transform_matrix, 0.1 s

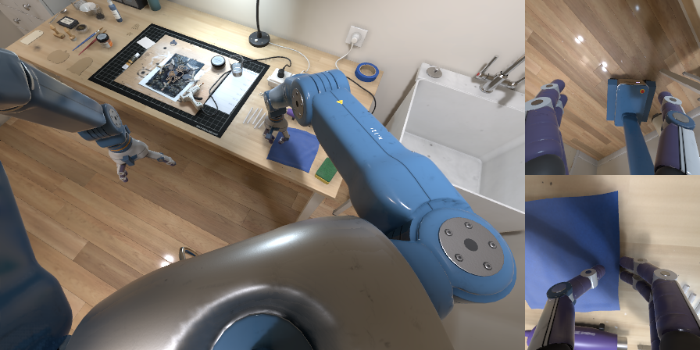R 626 -247 780, -5 -5 -100, 63 77 -7, 20, tips 0 -19 146, 12 18 147, -12 18 147. L 546 224 950, 0 0 -100, 0 -100 0, 126, tips 0 75 145, 12 -74 147, -12 -74 147. Camera 140 -20 1584, 39 -14 -91, -31 -95 1
right matrix: -0.774 0.631 -0.049 0.626 0.633 0.773 -0.045 -0.247 0.009 -0.066 -0.998 0.780; gripper: 0.020; thumb: 0.000 -0.019 0.146; index: 0.012 0.018 0.147; middle: -0.012 0.018 0.147
left matrix: 1.000 0.000 -0.002 0.546 0.000 -1.000 -0.001 0.224 -0.002 0.001 -1.000 0.950; gripper: 0.126; thumb: 0.000 0.075 0.145; index: 0.012 -0.074 0.147; middle: -0.012 -0.074 0.147

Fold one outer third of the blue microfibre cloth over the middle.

right matrix: -0.775 0.632 -0.033 0.631 0.632 0.773 -0.047 -0.247 -0.004 -0.058 -0.998 0.776
left matrix: 1.000 0.000 0.000 0.546 0.000 -1.000 -0.001 0.225 0.000 0.001 -1.000 0.950
